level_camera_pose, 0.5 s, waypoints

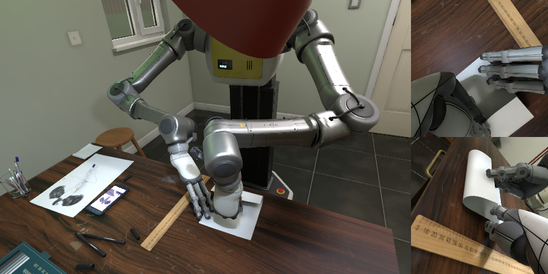R -105 528 531, -27 96 -12, 61 7 -79, 40, tips 30 105 101, 29 155 104, 5 166 110, -19 156 105. L 41 482 473, 36 62 70, 28 -79 55, 0, tips 17 -41 135, 20 -55 136, 7 -49 68, -11 -46 60. Camera 522, -4 50 86, 100 9 0
R474632383473596488561507421040t500500500i500500500m500500500r500500500 L510621368536562570528421555000t500500500i500500500m500500500r500500500

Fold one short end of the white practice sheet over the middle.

R474632383473596489561508421038i500499502m501498502r500499500 L510625367529568567527427563000t502485495i501513495r500501500
